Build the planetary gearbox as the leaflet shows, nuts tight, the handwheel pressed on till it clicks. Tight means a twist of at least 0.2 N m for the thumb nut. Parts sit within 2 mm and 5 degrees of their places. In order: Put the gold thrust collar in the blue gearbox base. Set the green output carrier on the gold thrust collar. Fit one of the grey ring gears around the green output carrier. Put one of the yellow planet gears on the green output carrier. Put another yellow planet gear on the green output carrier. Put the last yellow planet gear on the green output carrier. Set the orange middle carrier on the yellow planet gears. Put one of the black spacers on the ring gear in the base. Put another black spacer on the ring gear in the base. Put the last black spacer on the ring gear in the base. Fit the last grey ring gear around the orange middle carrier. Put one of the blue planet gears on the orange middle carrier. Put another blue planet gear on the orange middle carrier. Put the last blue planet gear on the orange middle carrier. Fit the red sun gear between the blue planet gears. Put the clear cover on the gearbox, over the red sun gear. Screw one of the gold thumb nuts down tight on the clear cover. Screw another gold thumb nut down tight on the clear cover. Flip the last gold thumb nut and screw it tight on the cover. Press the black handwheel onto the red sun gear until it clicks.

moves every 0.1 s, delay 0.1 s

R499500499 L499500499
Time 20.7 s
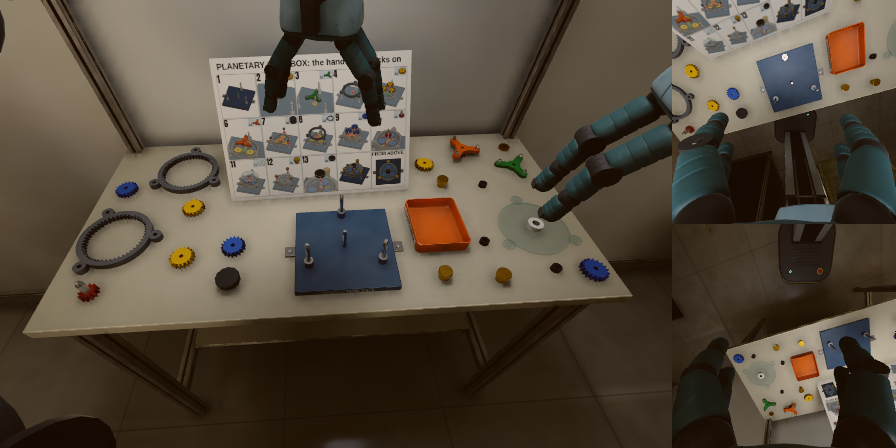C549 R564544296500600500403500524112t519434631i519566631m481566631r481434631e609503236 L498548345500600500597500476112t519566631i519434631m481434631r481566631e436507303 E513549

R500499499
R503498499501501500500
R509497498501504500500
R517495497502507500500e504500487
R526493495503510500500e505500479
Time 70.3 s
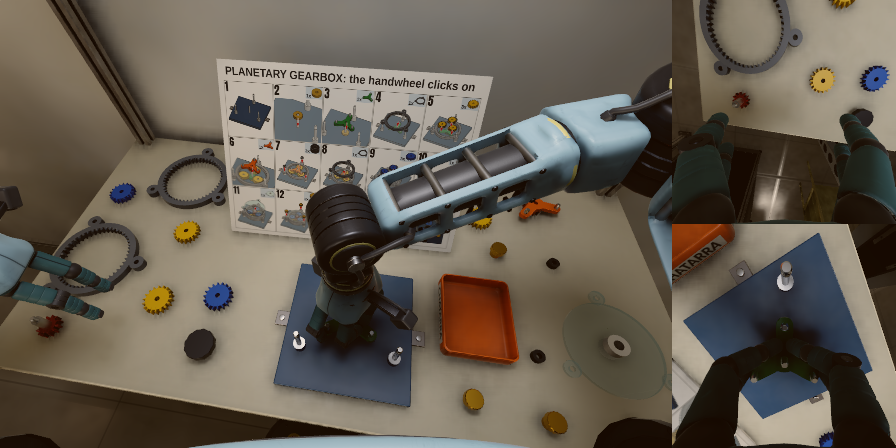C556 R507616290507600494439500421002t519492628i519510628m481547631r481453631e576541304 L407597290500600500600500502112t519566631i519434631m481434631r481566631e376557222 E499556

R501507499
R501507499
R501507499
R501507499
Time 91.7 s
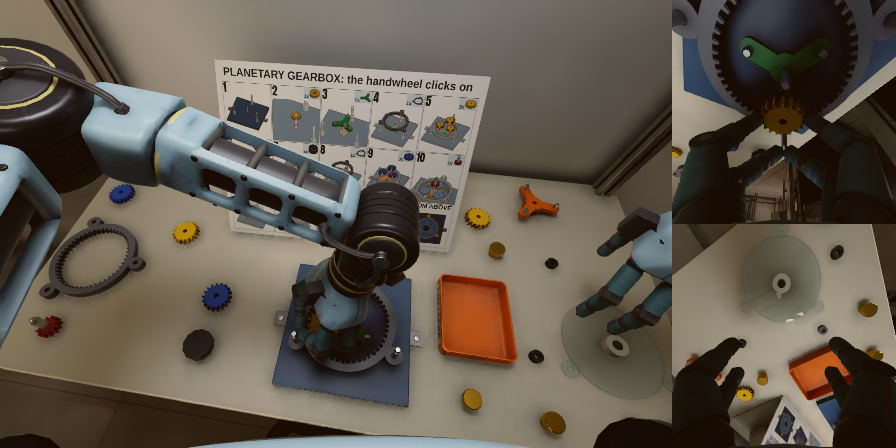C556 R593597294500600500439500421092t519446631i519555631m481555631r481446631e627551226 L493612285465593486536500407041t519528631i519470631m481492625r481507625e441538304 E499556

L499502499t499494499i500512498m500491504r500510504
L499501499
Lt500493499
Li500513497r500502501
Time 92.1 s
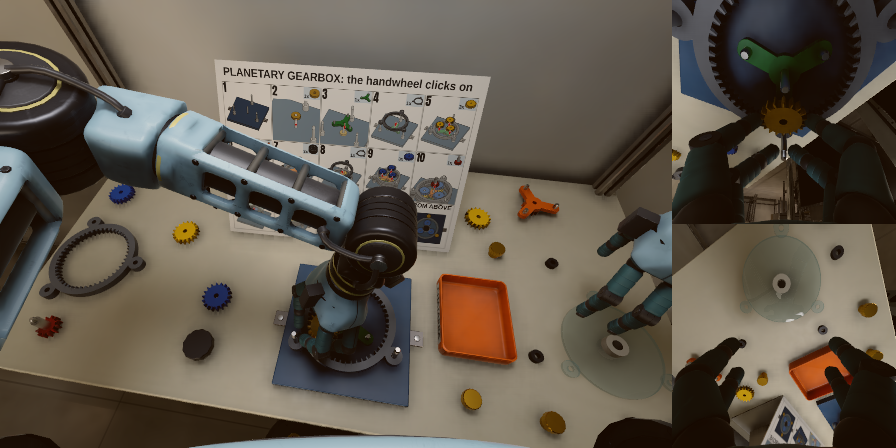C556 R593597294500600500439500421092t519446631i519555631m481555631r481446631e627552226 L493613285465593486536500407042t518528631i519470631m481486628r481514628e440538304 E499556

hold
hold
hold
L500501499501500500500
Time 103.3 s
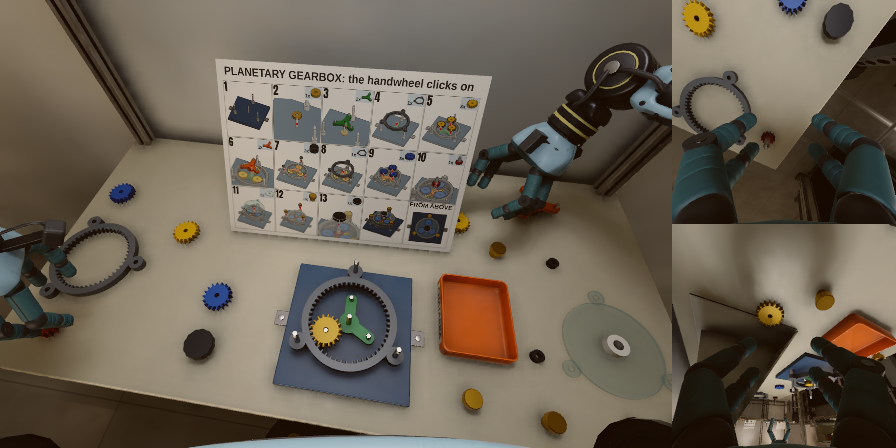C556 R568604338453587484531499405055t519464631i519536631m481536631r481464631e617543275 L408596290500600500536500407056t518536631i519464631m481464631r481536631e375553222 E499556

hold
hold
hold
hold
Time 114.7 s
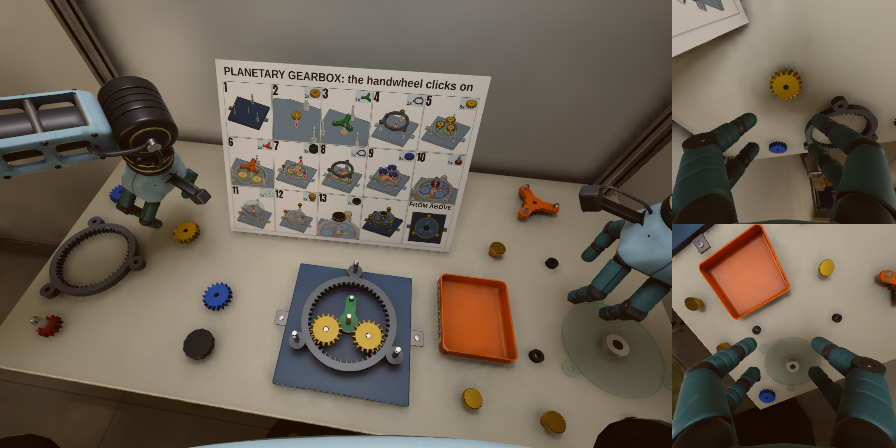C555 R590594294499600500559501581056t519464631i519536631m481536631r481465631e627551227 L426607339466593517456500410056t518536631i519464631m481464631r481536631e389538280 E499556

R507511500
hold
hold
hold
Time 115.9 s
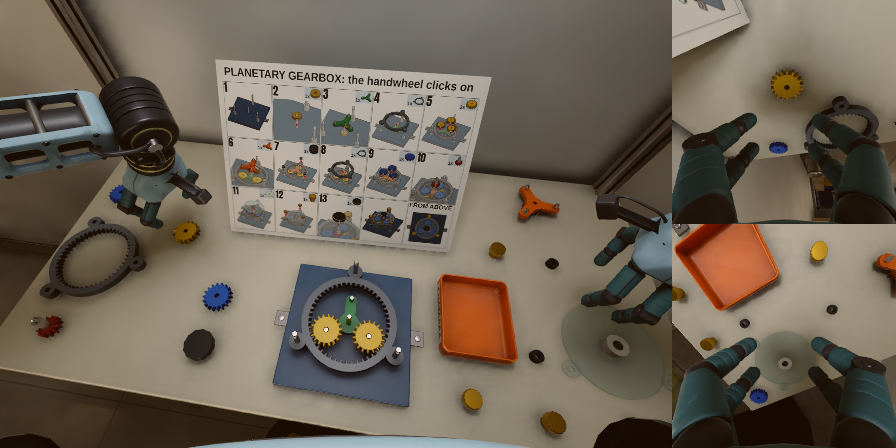C556 R593597294500600500559500580056t519464631i519536631m481536631r481465631e627551225 L426608339466593517456500410056t518536631i519464631m481464631r481536631e390538279 E499556

L498512498
L497524497
L497534497500499500500
L497538497
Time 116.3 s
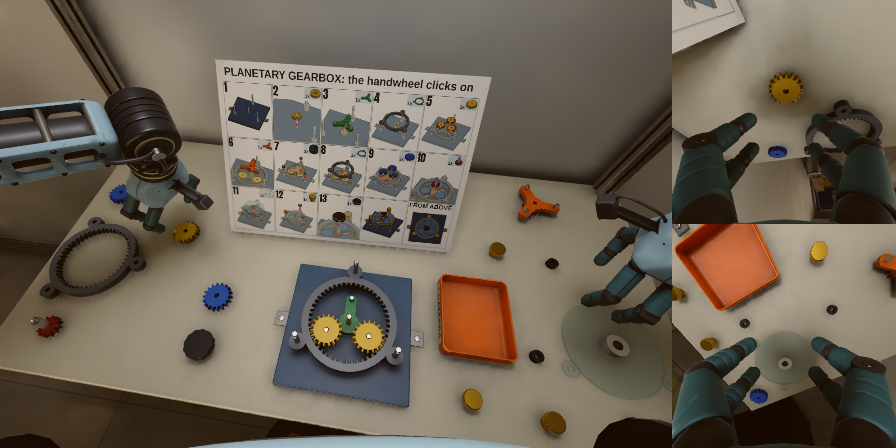C556 R593597294500600500559500580056t519464631i519536631m481536631r481465631e627551225 L426612339466593517456500410056t518536631i519464631m481464631r481536631e390539280 E499556

L498536498
L499527499500500500500
L500519499
L500511499
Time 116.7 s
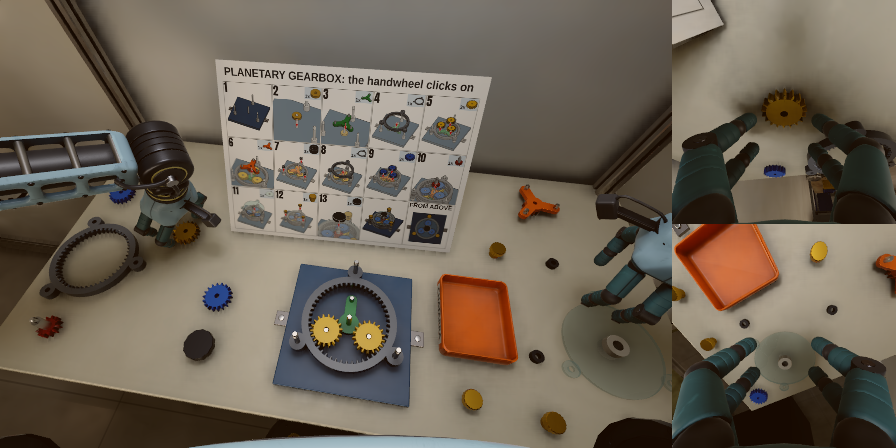C556 R593597294500600500559500580056t519464631i519536631m481536631r481465631e627551225 L425623338466593516457500410056t518536631i519464631m481464631r481536631e391544281 E499556

hold
hold
hold
L499500498
L499499498
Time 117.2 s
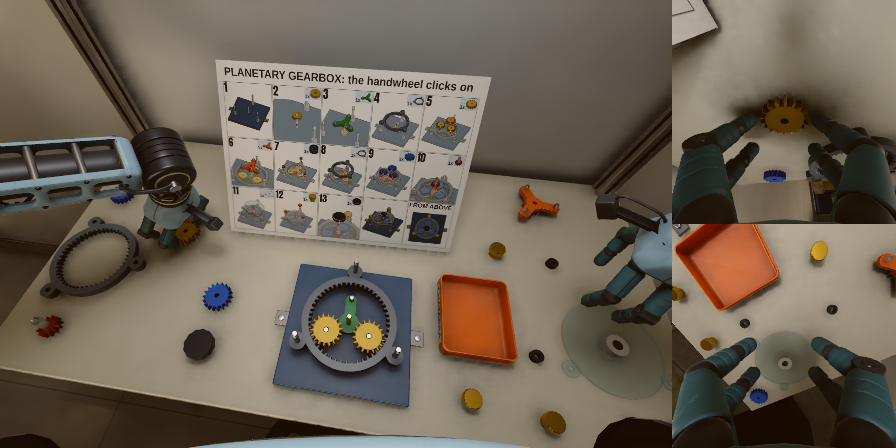C556 R593597294500600500559500580056t519464631i519536631m481536631r481465631e627551226 L425625338466593516457500410056t518536631i519464631m481464631r481536631e391545282 E499556

L500499498
L501500498
L501501498
L501503498
hold
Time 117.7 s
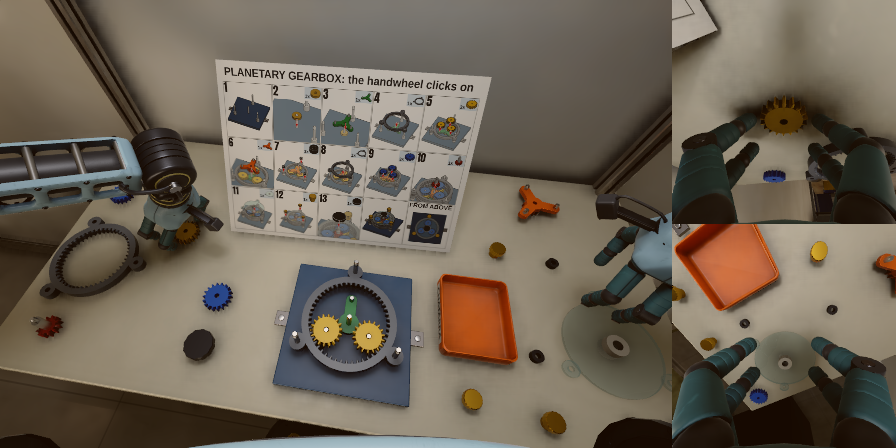C556 R593597294500600500559500580056t519464631i519536631m481536631r481465631e627551225 L426625338466593516457500410056t518536631i519464631m481464631r481536631e391545282 E499556

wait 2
Lt500488500i500512500m500512500r500488500
hold
Lm500512500r500488500
Li500505500m500509500r500492500
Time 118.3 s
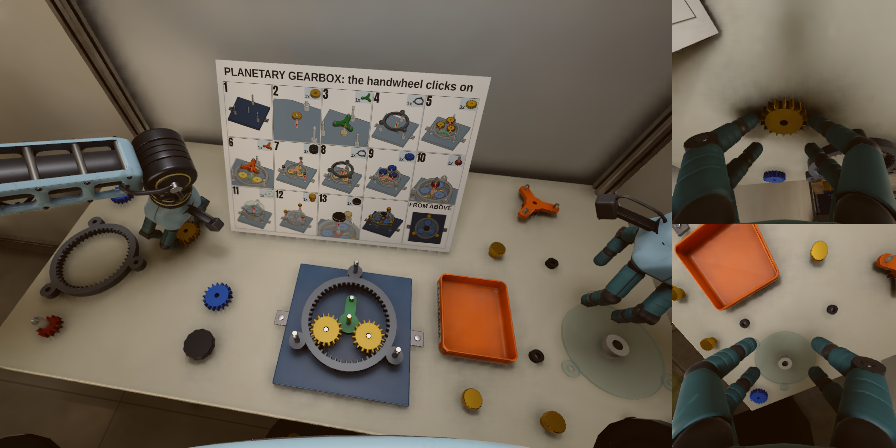C556 R593597294500600500559500580056t519464631i519536631m481536631r481465631e627551226 L426625338466593517456500410046t518530631i519468631m481471631r481529631e391545282 E499556

Li500509498m500506498r500495498
Lt501491498i500516496m500511496r500489496
Lt501487496i500522494m500515494r500485494
L499503499500500500500m500512495
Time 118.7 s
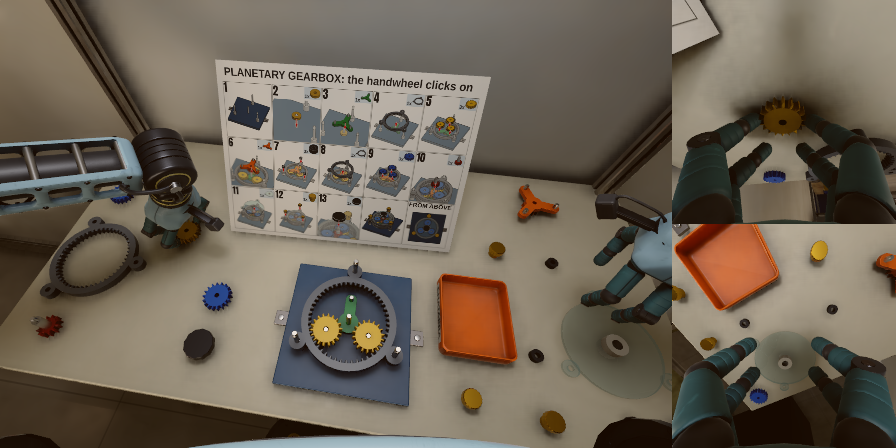C556 R593597294500600500559500580056t519464631i519536631m481536631r481465631e627551226 L426625338466593516456500410043t518528631i519469631m481480630r481520630e391545282 E499556

L499499499t500485496i500523494m500510496r500490496
L499492499m500505499r500495499
L506483492500503500500
L518473479500507500500t500487498i500520496m500498502r500502502
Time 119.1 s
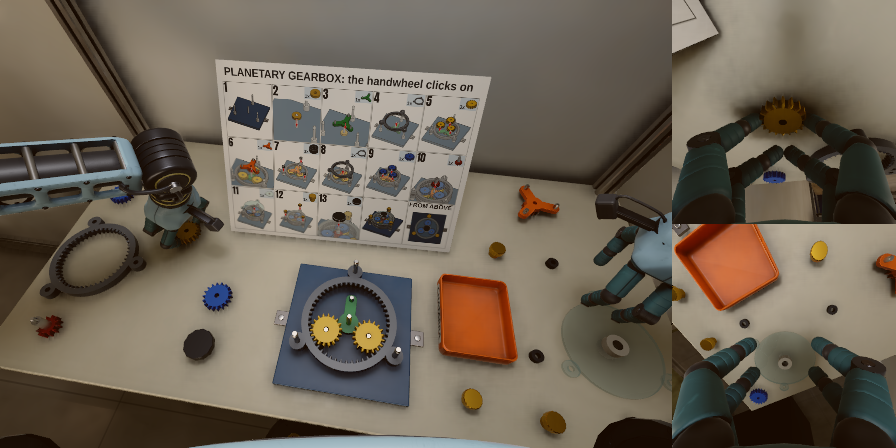C556 R593597294500600500559500580056t519464631i519536631m481536631r481465631e627551225 L426624338466593516456500410041t518527630i519470631m481493625r481507625e391544281 E499556

L533471465500515500500t500492499i500514498m500492503r500507503e497486495
L545473455500524500500t500491498i500516497m500495502r500505502
L554478452500531500500t500489498i500519496m500498501r500502501
L560483452499534500500t500488497i500521495m500503499r500497499
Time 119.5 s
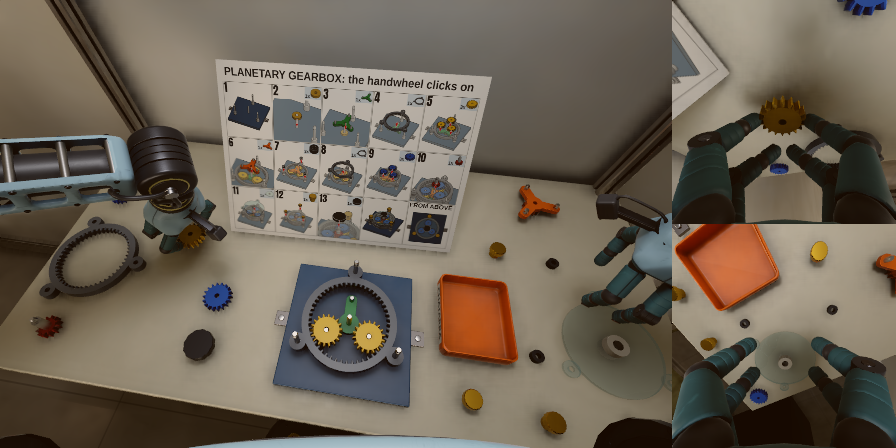C556 R593597294500600500559500580056t519464631i519536631m481536631r481465631e627551225 L434616330469593521445501417042t518527631i519469631m481488628r481511628e390541280 E499556

L564486454499535500500t500486497i500523494m500506498r500495498
L567488457499536500500t500486496i500524493m500506497r500494497
L570489461499536500500m500504498r500496498
L572491465499536500500r500498499
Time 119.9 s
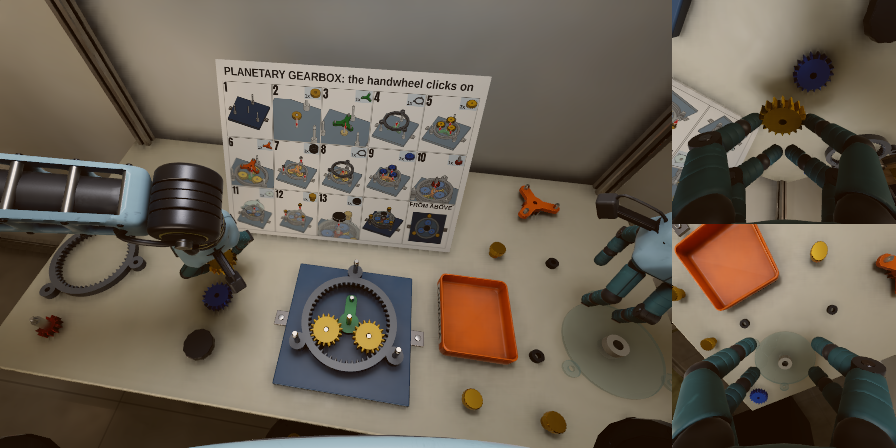C556 R593597294500600500559500580056t519464631i519536631m481536631r481465631e627551226 L454611315479593531417500444041t518527631i519470631m481492626r481508626e394538284 E499556

L574492470499536499500e552492534
L575494475500536499500
L577495481500536499500
L576497486500536499500
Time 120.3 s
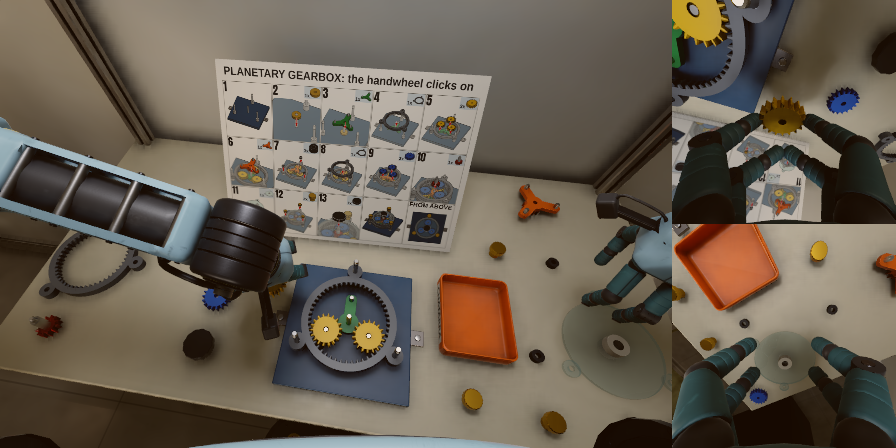C556 R593597294500600500559500580056t519464631i519536631m481536631r481465631e627551226 L478608305492593537402499480041t518527631i519470631m481493626r481507626e410535295 E499556

L571500492499530499500
L561504497
L545508500500510498500
L527512501
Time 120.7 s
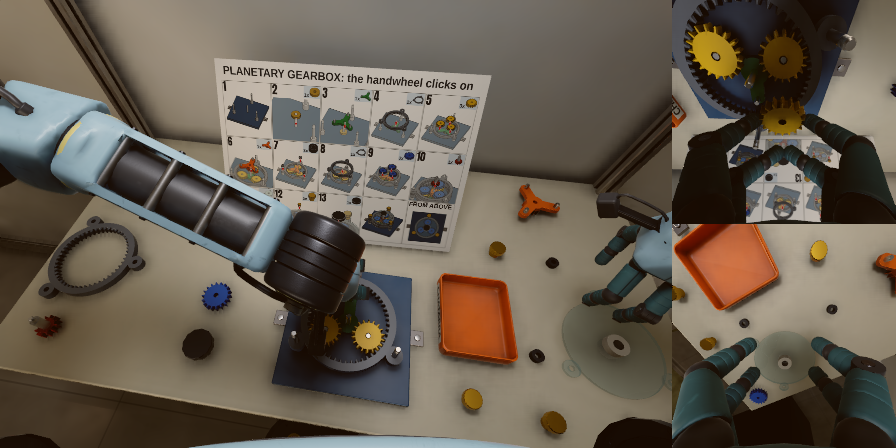C556 R593596294500600500559500580056t519464631i519536631m481536631r481465631e627551226 L501608302504593537401499513041t518527631i519470631m481493626r481507626e428535302 E499556

L512512500
L503509499500501499500
L500505499t500488497i501520495m500498501r500502501
Lt500492499i501514497m500492503r500508503
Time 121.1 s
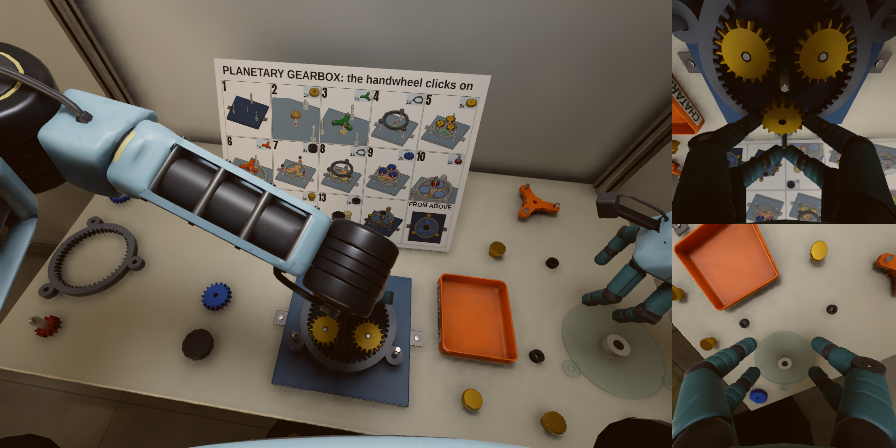C556 R593596294500600500559500580056t519464631i519536631m481536631r481465631e627551226 L508611303506593537401500517041t518527631i519470631m481493626r481507626e434538303 E499556

L500501499t500494499i501512498m500491503r500509503
Li501512498
hold
Li501512498
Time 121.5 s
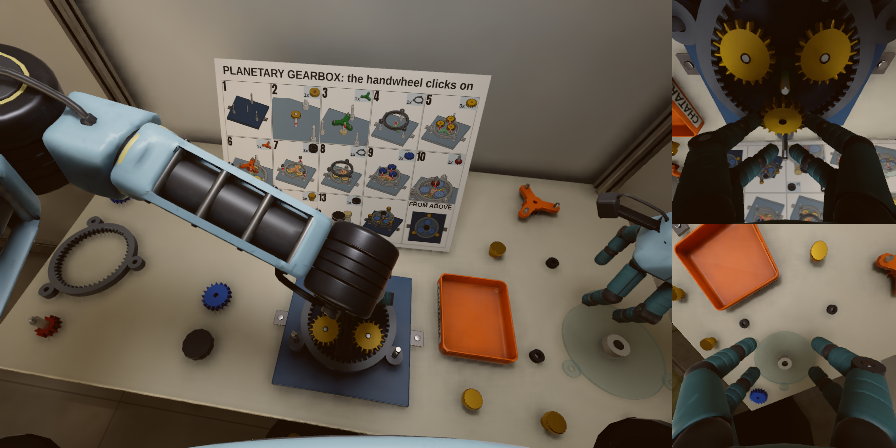C556 R593596294500600500559500580056t519464631i519536631m481536631r481465631e627551226 L508612303506593537401500517042t518528631i519469631m481486628r481515628e435538303 E499556

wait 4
L498499499
hold
hold
hold
